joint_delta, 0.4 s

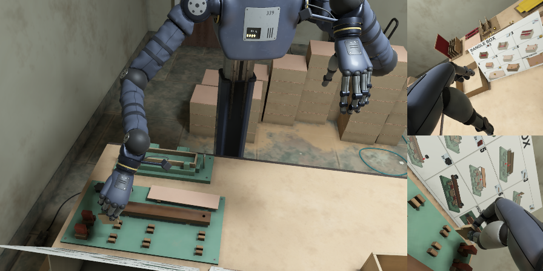R joints 24 45 -21 77 13 -56 18, 605 -520 109, 2 -42 -91, 98 -16 9, 0, tips 15 41 124, 16 56 125, 7 45 63, -10 43 56, -22 41 51. L joints 78 14 -45 97 41 -115 51, 576 62 463, 0 0 -100, -100 0 0, 96, tips 15 12 123, 21 -106 124, 4 -106 125, -13 -107 122, -28 -104 102. Torso joints 793. Base. Camera 1207 -367 902, -75 13 -65, 14 99 3

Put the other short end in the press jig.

R384608529614620571441500t501509497i502491497m500499500r500500500l501499501 B500500500
